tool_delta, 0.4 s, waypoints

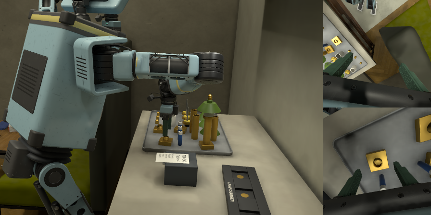R 42 492 1344, 0 100 1, 19 -1 98, 76. L -246 169 1667, 0 100 0, -64 0 77, 110. Base. Camera 1382, 1 28 96, 100 -4 0

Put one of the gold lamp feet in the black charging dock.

R500500514500500500500 L500500500 B500500500
